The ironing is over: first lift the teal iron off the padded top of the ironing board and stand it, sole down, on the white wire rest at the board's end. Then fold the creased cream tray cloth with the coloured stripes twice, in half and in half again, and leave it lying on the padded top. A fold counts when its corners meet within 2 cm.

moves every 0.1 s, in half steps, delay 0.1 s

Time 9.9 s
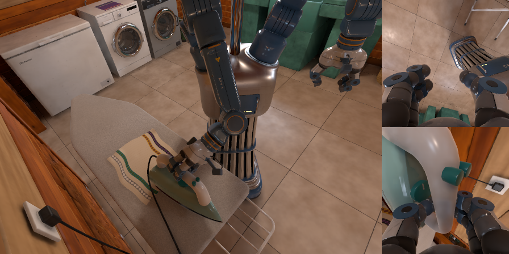C547 R479634330425555463460418459020t500477616i516517617m485521617e503545397 L600603383501600500406500534046t500535616i515467617m485467617e610509449

hold
R506492500500496500500
R510492496500492500500
R517492489499486499500
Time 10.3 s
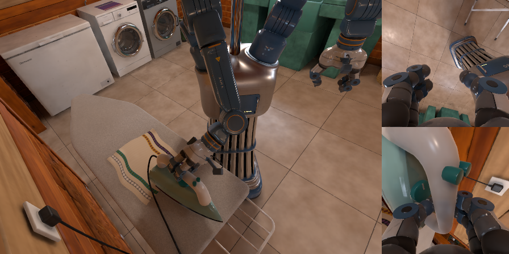C547 R479634329426555462461418458020t500477616i516517617m485521617e503545397 L600603383501600500406500534046t500535616i515467617m485467617e610509449

R525492482499478499500
R529492475499470499500
R532492473500466500500
R532492473500466500500
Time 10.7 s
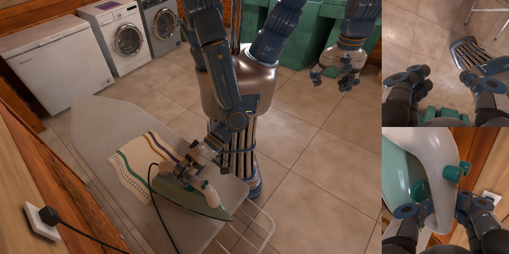C547 R484634324434555448469418452020t500477616i516517617m485521617e503544398 L600603383501600500406500534046t500535616i515467617m485467617e610509449

R533494474499466499500
R533494474499466499500
R533492471499466499500
R532492473499464499500
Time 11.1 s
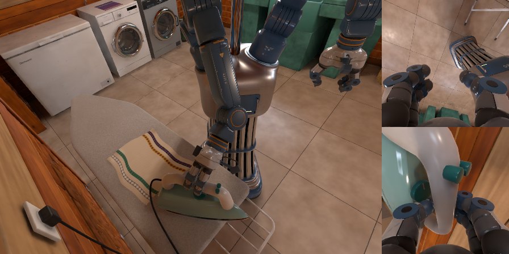C547 R491634317450555433483418446020t500477616i516517617m485521617e503543399 L600603383501600500406500534046t500535616i515467617m485467617e610509449

R532492473500464500500
R532492473500466500500
R532492473500466497500
R533490471500466497500t500521487i498488492m499484492
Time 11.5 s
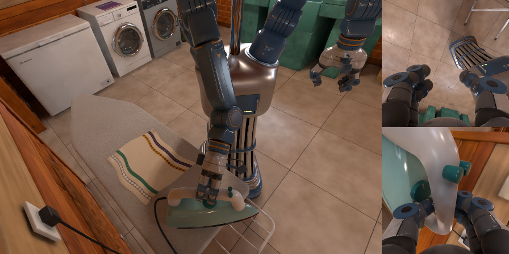C547 R498635310469555422498418443020t500477616i516517617m485521617e500544398 L600603383500600500406500534046t500535616i515467617m485467617e610509449

R532490473499466499500
R532492473499464499500
R530492471499464499500
R530490471499466499500
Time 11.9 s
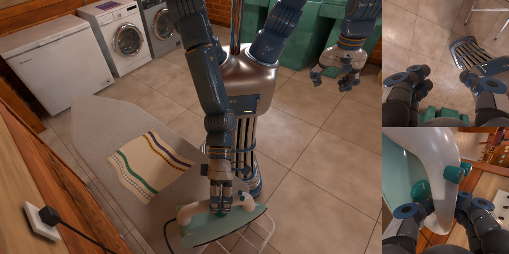C547 R505635303491555417513418444020t500477616i515517617m485521617e494546397 L600603383500600500406500534046t500535616i515467617m485467617e610509449

R530490471499466499500
R533490471500464500500e444536490
R532492473501464499500e431550488
R528490471500468497500e438552493
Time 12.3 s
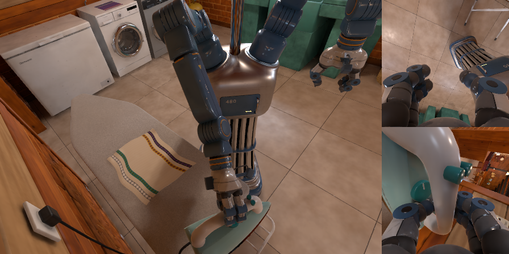C547 R512635296513556418528419449020t500477616i515517617m484521617e485552395 L600603383500600500406500534046t500535616i515467617m485467617e610509449

R526492472497470497500e456556489
R525500479497474497500e473550489
R520510486499480499500
R513522490499486499500
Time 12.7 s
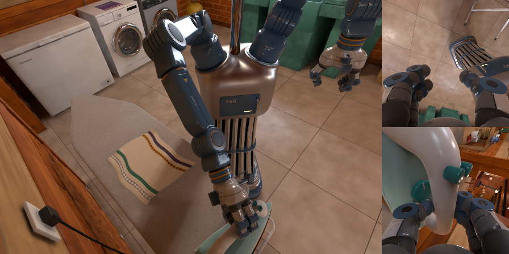C547 R517637290530555422538418457020t500477616i515517617m484521617e476564393 L600603383500600500406500534046t500535616i515467617m485467617e610509449

R509528495500492497500
R506528497500496497500
R506522500499496499500
R503514503
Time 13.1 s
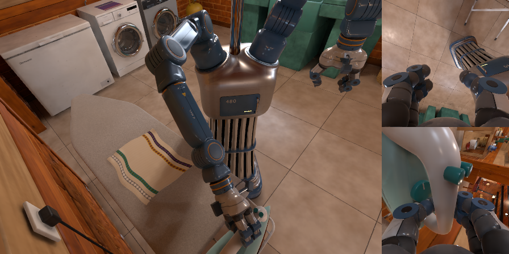C547 R519645288535555424540418459020t500477616i515517617m484521617e475574391 L600603382501600500406500534046t500535616i515467617m485467617e609509449

R503506503
R500498503
R501494504501498499500
hold
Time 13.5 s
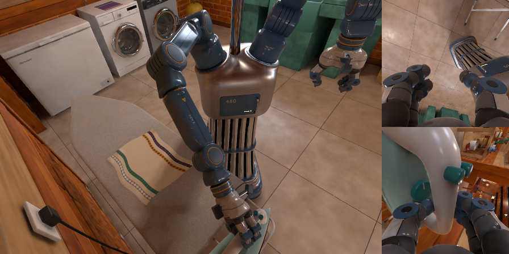C547 R520648287536555425540418460020t500477616i515517617m484521617e474578390 L600603383500600500406500534046t500535616i515467617m485467617e609509449

hold
hold
hold
R498494504
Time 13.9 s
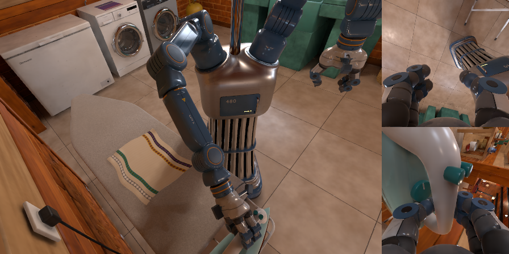C547 R520648288537555425540418460020t500477616i515517617m484521617e474578390 L600603383500600500406500534046t500535616i515467617m485467617e609509449

R498498504
R498500504
R501500504
R501500504
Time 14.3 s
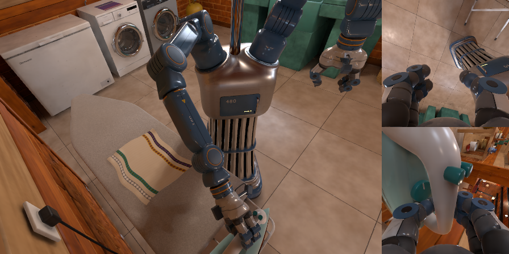C547 R520649287537555425541418460020t500477616i515517616m484521617e474579390 L600603383501600500406500534046t500535616i515467617m485467617e609509449

R498502504
R498502504
R498502504
R500506506
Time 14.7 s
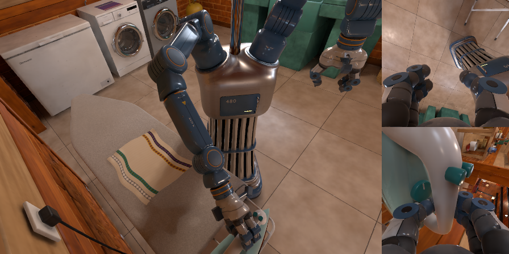C547 R520650287537555425540418460020t500477615i515517617m484521617e474581390 L600603383500600500406500534046t500535616i515467617m485467617e609509449

R498508507
R498512507
R498492504
Ri500486492
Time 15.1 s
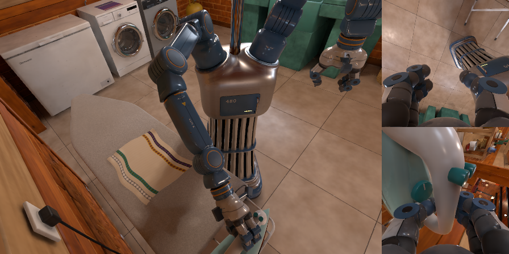C547 R520650287537554425540418460019t500478615i515518617m484522617e474582390 L600603383500600500406500534046t500535616i515467617m485467617e609509449

hold
hold
hold
hold
R500494506 L496500504499504501500t500502500i500498500m500498500
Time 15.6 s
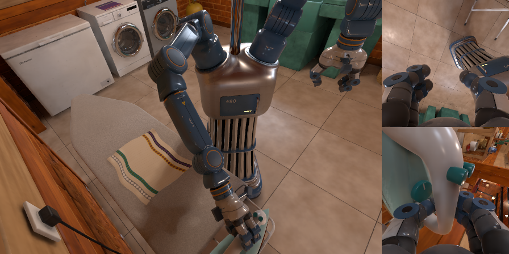C547 R520650287537555425540418460020t500478615i515518617m484522617e474581390 L600603383500600500406500534046t500535616i515467617m485467617e609509449

L490504504496508501500
R500496506 L483506505494512500500
R501502504500500500500t500516491i500489495m500487494 L474510505493518501500
Rt500506497i500496498m500495498 L464514506489524503500
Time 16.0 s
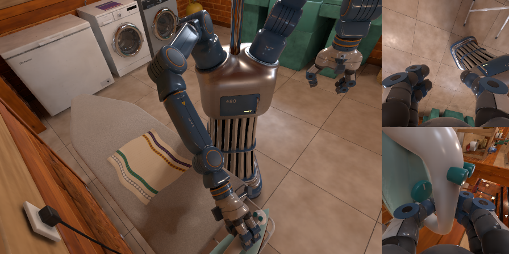C547 R520650287537555425540418460019t500478615i515518617m484522617e474581390 L597604383500600497409501541049t500537616i515465617m485465617e609508449

R501502504t500499500i500501500m501500500 L459516506487530504500
Rt500498500m500501500 L457518505487532504500
Rt500498500i500501500m500501500 L456520503486532505500
Rt500498500i500502500m500502500 L453520503486532505500
